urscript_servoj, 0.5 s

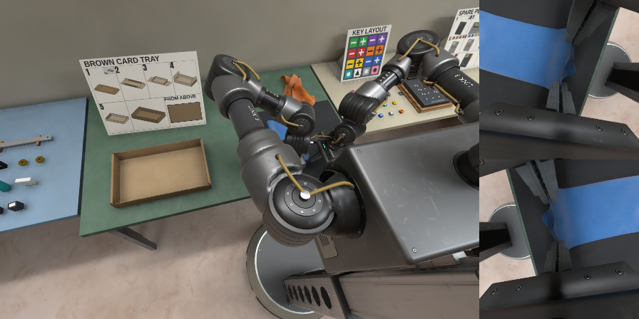R joints 86 5 -116 126 -60 -29 110, 342 -22 837, 10 23 -97, 99 6 12, 2. L joints 85 11 -117 131 -63 -33 117, 340 70 836, 13 -20 -97, -99 -6 -12, 3. Torso joints 748. Base. Camera -11 393 1606, 46 -15 -88, -22 -97 4
servoj([1.5032, 0.0882, -2.0189, 2.1951, -1.0544, -0.5126, 1.9244]) # right
rq_move(250) # right
servoj([1.4921, 0.1920, -2.0361, 2.2922, -1.1034, -0.5767, 2.0426]) # left
rq_move(248) # left
set_torso([0.748])
set_base([0.000, 0.000, 0.0000])

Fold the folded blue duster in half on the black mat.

servoj([1.5328, 0.1146, -1.9879, 2.1619, -1.0463, -0.4160, 1.8839]) # right
rq_move(253) # right
servoj([1.5211, 0.2335, -1.9987, 2.2674, -1.0813, -0.4812, 1.9771]) # left
rq_move(252) # left
set_base([0.000, 0.000, -0.0003])
